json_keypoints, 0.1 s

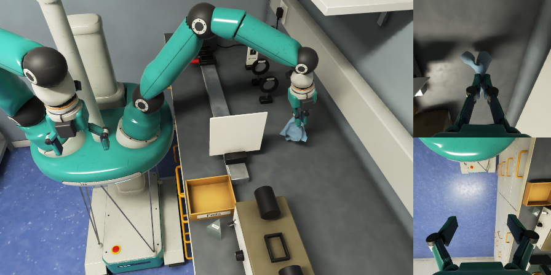R 367 51 269, 0 0 -100, 0 100 0, 96. L 232 677 142, 0 20 -98, 0 98 20, 6. Camera 872 263 823, -66 11 -74, 16 99 1
{"right": {"points": [367.1, 50.6, 389.1, 367.2, -7.2, 269.0, 367.2, 108.8, 269.1]}, "left": {"points": [231.9, 652.7, 259.1, 231.7, 689.1, 144.0, 231.7, 664.1, 139.0]}}

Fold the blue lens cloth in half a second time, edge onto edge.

{"right": {"points": [367.6, 51.0, 388.9, 367.5, -7.0, 268.9, 367.5, 109.0, 268.9]}, "left": {"points": [276.5, 671.6, 261.3, 276.5, 698.3, 143.7, 276.5, 673.8, 140.7]}}
